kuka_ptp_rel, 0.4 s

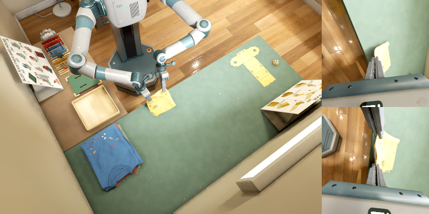R joints 96 29 -106 92 91 -60 -36, 695 -92 67, 18 22 -96, 97 14 22, 3. L joints 85 24 -94 107 -125 78 -2, 672 25 69, 49 -10 -87, 87 2 49, 3. Torso joints 647. Base. Camera 1256 -267 1452, -32 15 -94, 40 91 1

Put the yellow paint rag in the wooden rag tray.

R: PTP_REL {A1 1.56, A2 -1.12, A3 2.02, A4 -3.76, A5 4.50, A6 -3.75, A7 -3.50}
R: GRIP(1.3)
L: PTP_REL {A1 2.30, A2 -0.22, A3 3.69, A4 -6.24, A5 11.24, A6 0.59, A7 -5.25}
L: GRIP(1.6)
